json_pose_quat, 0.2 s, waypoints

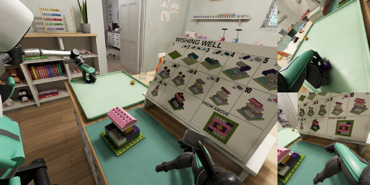R 462 -292 63, 0 70 -72, 100 0 0, 96, tips 15 -12 123, 21 106 124, 4 106 125, -13 107 122, -28 104 102. L 566 466 0, 0 -1 -100, -50 87 -1, 16, tips 17 -25 106, 17 -67 107, 6 -44 68, -9 -40 60, -21 -40 54. Camera 222 -382 393, 63 62 -48, 72 -70 4
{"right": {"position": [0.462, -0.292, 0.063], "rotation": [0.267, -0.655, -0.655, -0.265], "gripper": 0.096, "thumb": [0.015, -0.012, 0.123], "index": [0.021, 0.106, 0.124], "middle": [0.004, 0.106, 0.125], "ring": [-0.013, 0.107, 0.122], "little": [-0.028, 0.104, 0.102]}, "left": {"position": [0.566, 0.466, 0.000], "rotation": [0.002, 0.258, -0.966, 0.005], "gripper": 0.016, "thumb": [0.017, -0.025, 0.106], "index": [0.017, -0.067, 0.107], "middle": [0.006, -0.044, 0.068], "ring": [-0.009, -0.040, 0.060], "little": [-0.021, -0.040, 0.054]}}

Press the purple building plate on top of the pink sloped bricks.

{"right": {"position": [0.463, -0.292, 0.063]}, "left": {"position": [0.567, 0.466, -0.002], "gripper": 0.001, "thumb": [0.017, -0.027, 0.105], "index": [0.018, -0.063, 0.106], "middle": [0.006, -0.044, 0.065], "ring": [-0.010, -0.041, 0.059], "little": [-0.021, -0.041, 0.053]}}
